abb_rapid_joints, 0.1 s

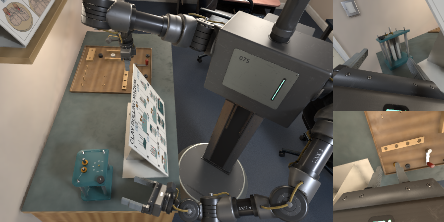R joints 112 39 95 130 65 1 -25, 127 -598 159, 0 0 -100, -81 -58 0, 37. L joints 57 4 -99 61 19 17 -144, 600 -182 121, 29 -96 0, -83 -25 -50, 110. Torso joints 780. Base. Camera 808 41 920, -56 -31 -77, -56 83 7
T_ROB_R: MoveAbsJ [112.1,39.4,95.2,130.0,64.6,1.0,-24.5], vmax, fine, tool0;
T_ROB_R: g_MoveTo 37.4;
T_ROB_L: MoveAbsJ [57.4,4.3,-99.0,61.5,18.9,17.5,-144.0], vmax, fine, tool0;
T_ROB_L: g_MoveTo 110.0;
Set_torso [779.7];
Set_base [0.0,0.0,0.0];

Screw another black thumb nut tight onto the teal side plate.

T_ROB_R: MoveAbsJ [110.7,47.1,96.7,131.5,64.4,-3.6,-32.6], vmax, fine, tool0;
